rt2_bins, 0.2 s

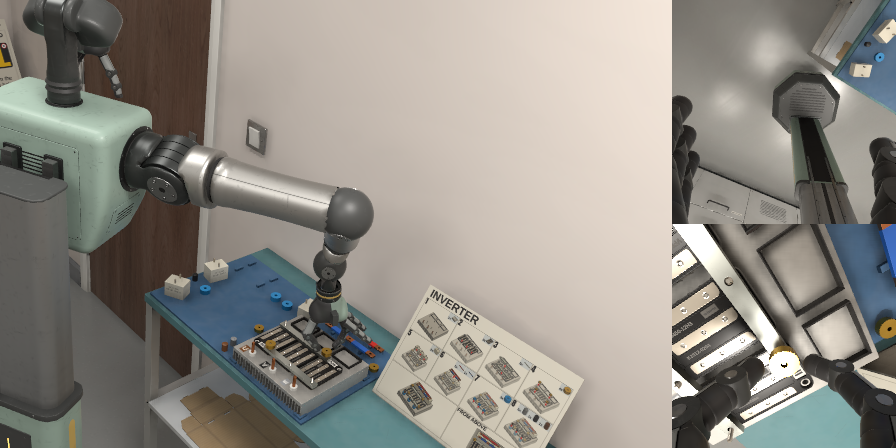R 308 -534 102, 5 -9 -99, 61 -79 10, 28, tips 0 -24 145, 23 103 129, 0 22 146, -23 101 131. L 438 208 547, 0 0 -100, 0 -100 0, 126, tips 0 76 145, 23 -74 147, 0 -74 147, -23 -74 147. Base. Camera -1084 -878 1239, 84 22 -49, 33 -93 14

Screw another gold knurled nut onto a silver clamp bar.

0 132 139 138 129 127 169 189 128 127 128 128 128 128 128 129 128 128 128 128 128 128 128 128 128 128 0 128 128 128 128 128 128 128 128 128 128 128 128 128 128 128
